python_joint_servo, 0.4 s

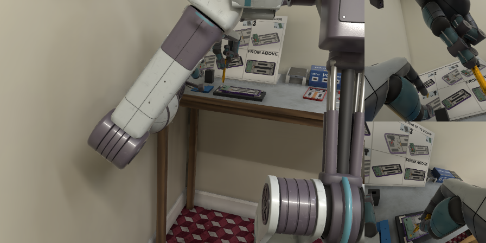R joints 113 -11 -103 91 -115 115 -26, 584 258 938, 13 -2 -99, 61 -79 10, 0, tips 21 50 152, 25 67 154, 9 56 79. L joints 10 34 3 111 21 11 26, 673 355 902, 88 -31 -36, -41 -10 -91, 12, tips 22 -35 154, 23 -82 155, 9 -54 92. Torso joints 463. Base. Camera -817 214 1254, 92 13 -37, 15 -99 3
right.servo_j([1.964, -0.188, -1.789, 1.593, -2.011, 1.999, -0.462])
right.gripper.move(0.000)
right.move_thumb(0.021, 0.050, 0.152)
right.move_index(0.025, 0.067, 0.154)
right.move_middle(0.009, 0.056, 0.079)
left.servo_j([0.169, 0.587, 0.059, 1.931, 0.361, 0.195, 0.455])
left.gripper.move(0.012)
left.move_thumb(0.022, -0.035, 0.154)
left.move_index(0.023, -0.082, 0.155)
left.move_middle(0.009, -0.054, 0.092)
torso.move(0.463)
base.move(0.000, 0.000, 0.000)

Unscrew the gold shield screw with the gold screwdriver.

right.servo_j([1.915, -0.118, -1.754, 1.701, -2.197, 1.953, -0.683])
right.move_thumb(0.025, 0.066, 0.147)
right.move_index(0.028, 0.051, 0.148)
left.servo_j([0.170, 0.587, 0.059, 1.930, 0.361, 0.195, 0.455])
left.gripper.move(0.013)
left.move_middle(0.009, -0.054, 0.093)
